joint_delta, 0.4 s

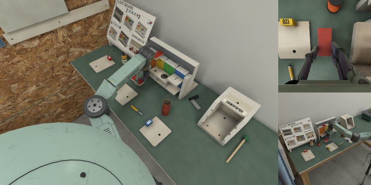R joints -81 100 86 76 95 95 -82, 668 466 60, 0 24 -97, 100 -4 0, 39. Torso joints 606. Base. Camera 218 -24 784, 41 46 -79, 72 -70 -3

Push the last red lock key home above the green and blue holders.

R493516483510483511542489 B500500500
